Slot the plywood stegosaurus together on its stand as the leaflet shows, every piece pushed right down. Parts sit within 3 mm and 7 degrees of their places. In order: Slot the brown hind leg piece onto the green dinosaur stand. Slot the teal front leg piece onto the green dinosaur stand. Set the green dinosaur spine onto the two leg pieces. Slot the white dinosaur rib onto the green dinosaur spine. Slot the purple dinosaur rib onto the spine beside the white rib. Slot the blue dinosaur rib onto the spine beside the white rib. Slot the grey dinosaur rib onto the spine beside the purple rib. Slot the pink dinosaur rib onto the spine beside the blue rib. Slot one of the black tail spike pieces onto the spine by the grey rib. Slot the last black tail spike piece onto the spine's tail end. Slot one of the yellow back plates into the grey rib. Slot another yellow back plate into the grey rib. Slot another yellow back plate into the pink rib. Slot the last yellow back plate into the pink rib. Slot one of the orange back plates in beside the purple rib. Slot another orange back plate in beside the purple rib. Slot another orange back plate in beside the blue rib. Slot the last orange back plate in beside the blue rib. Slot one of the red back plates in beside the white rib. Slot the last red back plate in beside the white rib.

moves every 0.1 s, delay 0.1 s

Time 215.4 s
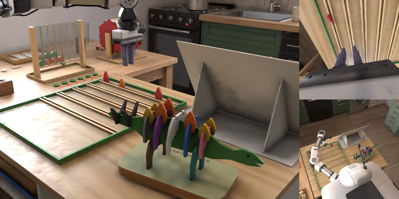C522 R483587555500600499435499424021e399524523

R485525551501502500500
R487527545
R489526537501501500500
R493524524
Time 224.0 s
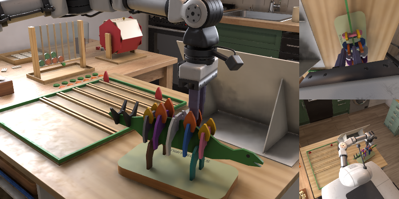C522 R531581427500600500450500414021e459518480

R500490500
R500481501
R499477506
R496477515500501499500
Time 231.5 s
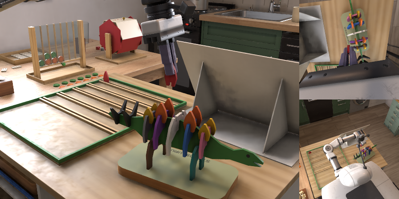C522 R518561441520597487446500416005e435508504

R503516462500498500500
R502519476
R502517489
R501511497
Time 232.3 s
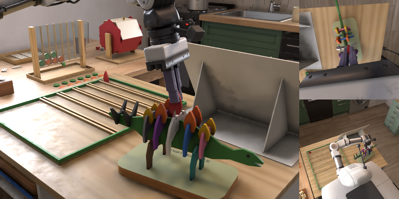C522 R519570424520597488448500414005e445511496

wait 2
R501501500
R501503500
R500505500
R500506501
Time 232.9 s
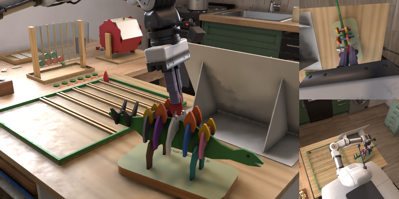C522 R520571424520597488448500414005e445511496

R500506501
R500506500
R500506500500501500500
R500506500
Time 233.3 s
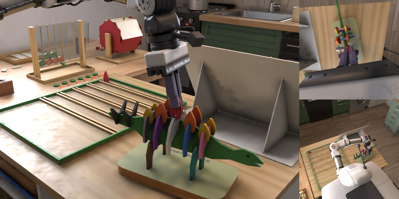C522 R520574424520597488448500414005e445512496

R500506500
R500506500
R500505500
hold
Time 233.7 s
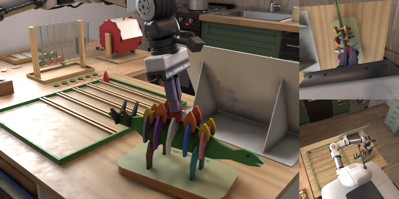C522 R520576424520597487448500415005e445514496

hold
hold
R500503500
R500505500500500500516
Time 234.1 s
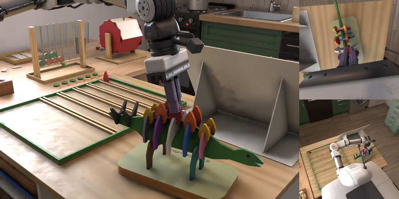C522 R520577424520597487448500415005e445514496

R500505500
hold
hold
hold
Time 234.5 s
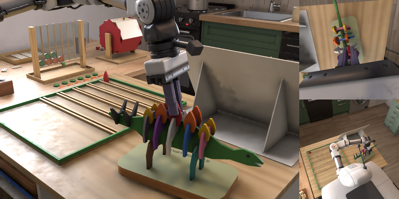C522 R520578424520597487448500415018e445515496

hold
R500498500
R500489500
R500479501500499500500
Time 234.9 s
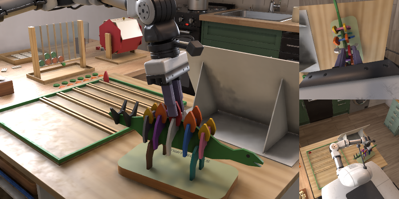C522 R520578424520597487448500415021e445515496

R499474504500498500500
R496475510500495500500
R491481525500488499500
R487486541500480499500
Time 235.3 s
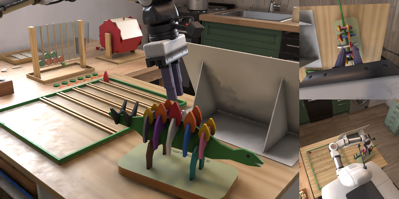C522 R519568427521597488452500412021e443510497

R484492552499475499500
R483496556499473499500
R482499558500472500500e461494523
R482501558500472500500e464506523
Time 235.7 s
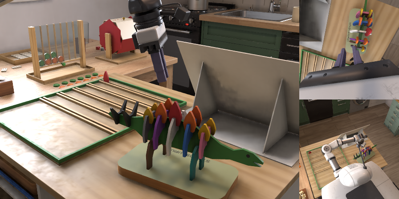C522 R512565448526597496486500401021e429505507

R483503559500471499500e466510521
R483506560501471499500e466504517
R482506559501472500500
R481505559501472500500
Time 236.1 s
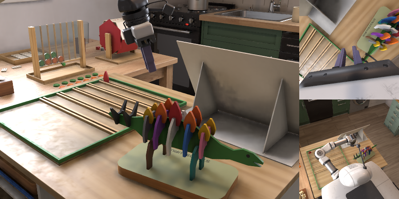C522 R505566472526596507527500404021e414507515

R481506559501472499500
R481507559501472499500
R481507558501472499500
R480507558501472500500
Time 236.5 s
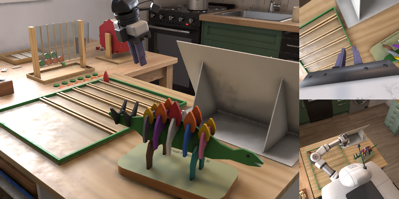C522 R497569496522596517562500422021e401505519

R480508557501472500500
R480509557501472500500
R480509556501472499500
R480509556502472500500
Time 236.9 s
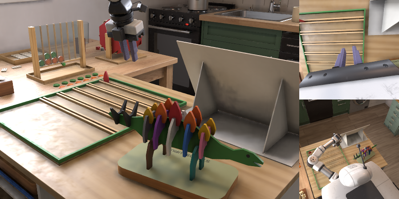C522 R488572520514596526588500452021e392505520

R479509555502472500500
R478509555502472500500
R477510555501472500500
R478512555501473500500
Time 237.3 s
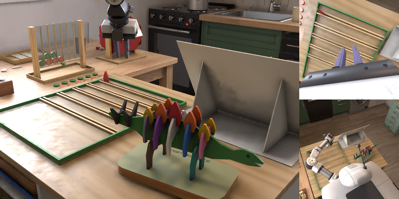C522 R479576543503595531600500491021e389507521

R479514555501473500500
R480516554502473500500
R481516554502473500500
R482518553502473501500
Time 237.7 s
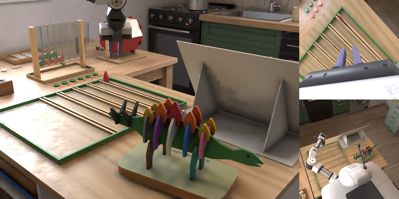C522 R471582565490595531596500529021e390511522

R482521551501473501500
R483525548501475501500
R485527543501478500500
R488528535502482500500
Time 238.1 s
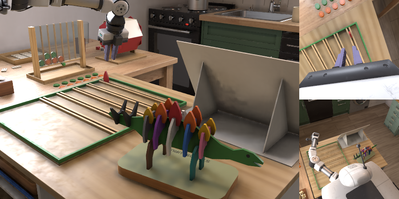C522 R463591586478594525578501562021e399520523

R493526523502488500500
R497522512501494501500
R500513504
R501506501
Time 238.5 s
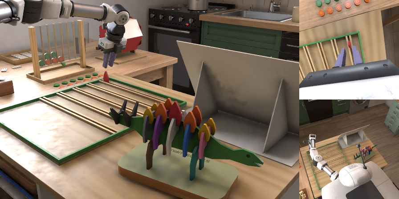C522 R460601594474594523567501574021e408530522

hold
R500501500
hold
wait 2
R498506502
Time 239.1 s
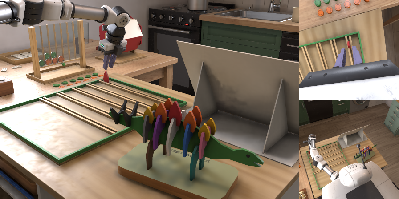C522 R460601595474594523568501573021e409531521

R496513504
R494520505
R494521505
R494518505
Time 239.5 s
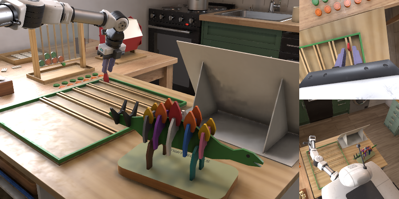C522 R458607596474594523568501574021e409534521

R496514503500500499496
R498508502
R499504501
hold
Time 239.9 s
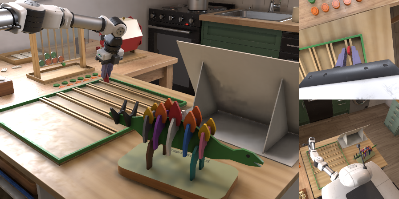C522 R457612597475594523568500574017e409538521

hold
R500500500500500500483
hold
hold
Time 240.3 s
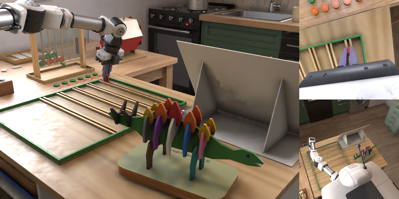C522 R457612597475594523568500574005e409538521

hold
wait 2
R500490499
R500478497500501500500
R504466489500506500500
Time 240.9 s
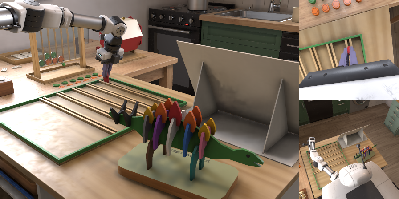C522 R457610597475594523568500573005e409537521

R508460478500511500500
R514460468500517500500
R518463462500521500500
R521468457499523501500
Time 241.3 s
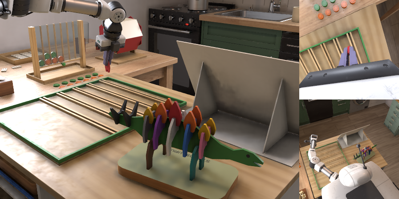C522 R461594587480594528580499560005e399525523

R521471454499524501500
R522474453499525500500
R523476452499526500500
R522478452499526500500
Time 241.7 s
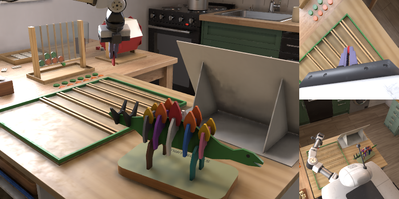C522 R470583569490594534596500529005e391513523

R521479451499527500500
R521482449499527500500
R523484447499527500500
R523485446500526500500
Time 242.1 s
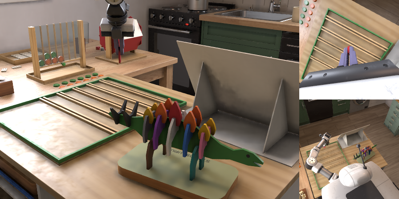C522 R478574548503594534600500491005e388506521

R523485445500526500500e504498499
R523486445499527500500e506510503
R523487445499527500500e509514504
R522489447499527500500e512506501
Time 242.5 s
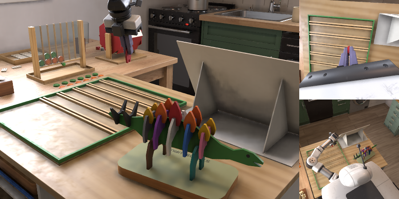C522 R488568526515594531589500455005e389505520

R522489447500527500500e515500498
R522489447500527500500
R522490446500528500500
R522490445499528500500
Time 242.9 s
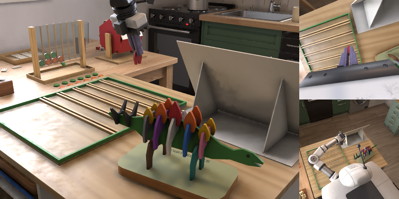C522 R497564504526594523566501425005e396507520

R522491443499527500500
R522492443499527500500
R522493443500528500500
R523495444500528500500
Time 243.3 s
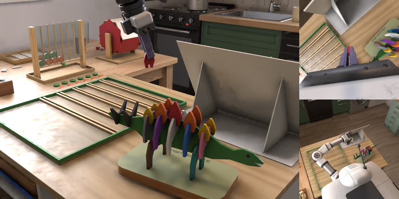C522 R506560481532594511531500405005e406507518

R523497443500528500500
R522499444499528500500
R521501445499527500500
R520504445499527500500
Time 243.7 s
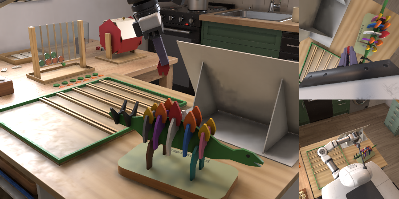C522 R516559458533594497492500400005e421509513

R519507445500527499500
R517513450500525499500
R514517458500520500500
R509520473499513500500
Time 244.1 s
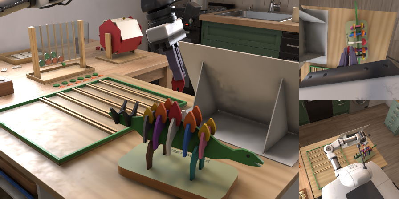C522 R523563437530594486456500410005e436514505

R504519485499507499500
R501514495500503499500
R500508499500501500500
hold
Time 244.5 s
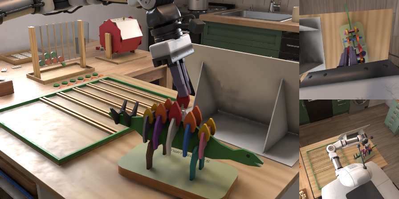C522 R525570431529594482448500415005e441518502

hold
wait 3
R499501500
R499504500
R499506500
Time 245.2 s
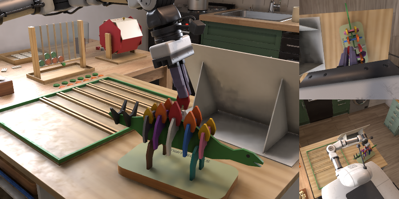C522 R525570431529594482448500415005e441519502

R499507500
R500507500
R500506500
R501506500
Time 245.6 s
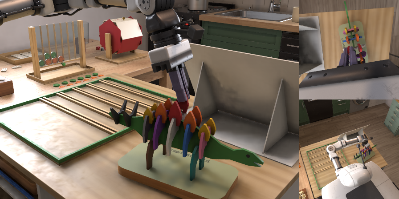C522 R525573431529594482448500415005e441520502

R501506501
R500506501
R500506500
R500505499
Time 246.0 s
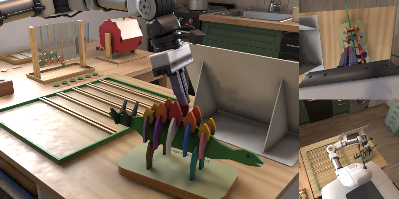C522 R525575431529594482448500415005e441521502

hold
hold
hold
R500503501
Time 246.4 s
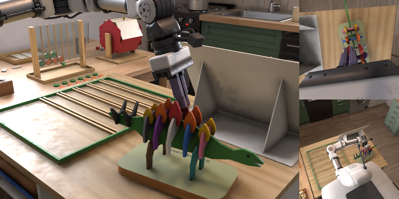C522 R525577431529594482448500415005e441522502

R500505501500500500516
R499505501
R499503500
hold
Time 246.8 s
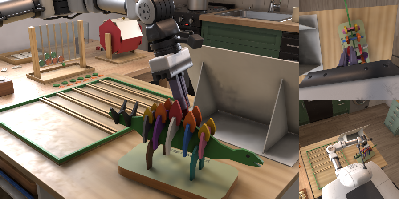C522 R525578431529594482448500415013e441522503

hold
hold
R500498500
R501491500
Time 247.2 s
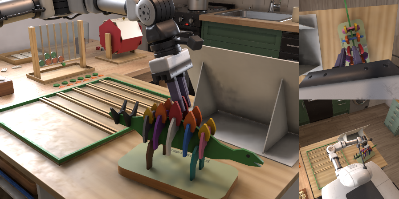C522 R525578431529594482448500415021e441523503

R501481500
R501472500
R500468500501500502540
R500470500504500506540
